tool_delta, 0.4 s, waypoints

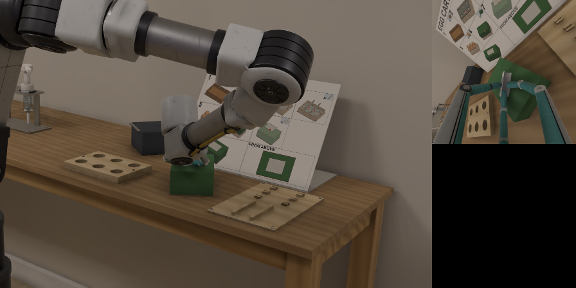R -44 471 1530, 6 57 82, -4 82 -57, 13, tips 0 -13 200, 11 7 200, -11 5 200. Base. Camera 553, 1 27 96, 100 -5 0

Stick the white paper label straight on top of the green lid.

R500502499500500500502t500500500i500499500m500505501 B500500500
